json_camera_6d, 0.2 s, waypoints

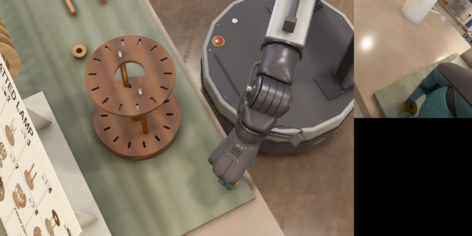R 121 131 1263, 1 41 91, -61 72 -32, 1, tips 15 33 122, 16 66 123, 7 32 74, -8 28 68, -16 30 59. Base. Camera 2163, -1 -41 -91
{"arm": {"position": [0.121, 0.131, 1.263], "rotation": [0.791, 0.556, -0.257, -0.612, 0.725, -0.317], "gripper": 0.001, "thumb": [0.015, 0.033, 0.122], "index": [0.016, 0.066, 0.123], "middle": [0.007, 0.032, 0.074], "ring": [-0.008, 0.028, 0.068], "little": [-0.016, 0.030, 0.059]}, "base": [0.000, 0.000, 0.000]}

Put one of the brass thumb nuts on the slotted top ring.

{"arm": {"position": [0.121, 0.121, 1.243], "rotation": [0.791, 0.556, -0.256, -0.612, 0.725, -0.316], "gripper": 0.000, "thumb": [0.018, 0.052, 0.115], "index": [0.019, 0.048, 0.118], "middle": [0.007, 0.032, 0.071], "ring": [-0.008, 0.029, 0.065], "little": [-0.016, 0.031, 0.059]}, "base": [0.000, 0.000, 0.000]}
